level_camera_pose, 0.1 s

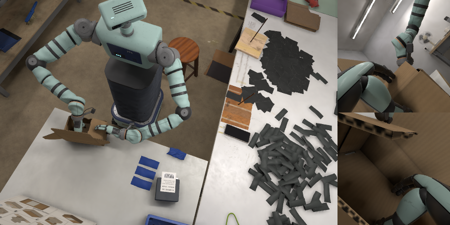R -386 1228 406, 0 100 -1, -13 -1 -99, 61, tips 13 1 104, 18 73 105, 3 78 105. L -262 1157 401, -77 63 10, 62 78 -8, 65, tips 13 -1 104, 18 -79 105, 4 -78 105. Base. Camera 1992, 9 91 41, 100 -10 0
R404807352500600499487499401061t500500500i500500500m500500500 L435789350423563510562578492065t500500500i500500500m500500500 B500500500

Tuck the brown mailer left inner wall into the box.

R403809352500600500487500401061t500502500i500503500m500498501 L434791350430571509570571491062t500498500i500501500
